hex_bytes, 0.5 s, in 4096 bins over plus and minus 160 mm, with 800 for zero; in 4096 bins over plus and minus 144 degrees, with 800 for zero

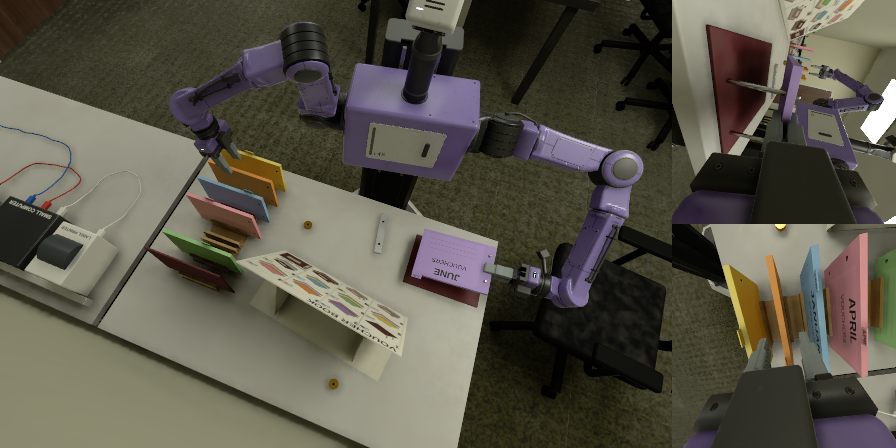R -295 857 615, 24 97 -9, -36 0 -93, 42. L 439 966 330, -93 13 35, -12 -99 4, 10. Base. Camera 1048, 1 90 44, 100 -1 0

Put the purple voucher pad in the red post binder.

8008008008008008008C47FE75C80B805801800FFF800800800
